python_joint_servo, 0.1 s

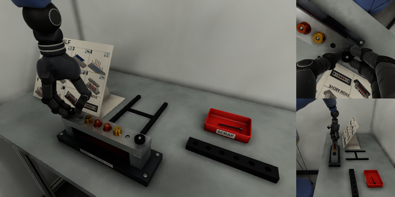R joints 123 20 -113 124 -64 20 71, 582 2 125, 0 0 -100, -51 86 0, 16, tips 0 -20 176, 15 19 178, -15 19 178. Torso joints 605. Base. Camera 319 -420 435, 74 40 -54, 47 -88 -1
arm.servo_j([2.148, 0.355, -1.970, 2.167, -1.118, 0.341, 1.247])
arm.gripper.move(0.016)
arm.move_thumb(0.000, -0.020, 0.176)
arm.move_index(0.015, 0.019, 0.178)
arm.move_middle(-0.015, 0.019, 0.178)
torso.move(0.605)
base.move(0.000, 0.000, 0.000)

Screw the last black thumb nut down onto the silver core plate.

arm.servo_j([2.128, 0.362, -1.945, 2.169, -1.145, 0.333, 1.672])
arm.gripper.move(0.001)
arm.move_thumb(0.000, -0.008, 0.171)
arm.move_index(0.015, 0.009, 0.174)
arm.move_middle(-0.015, 0.011, 0.174)
torso.move(0.607)
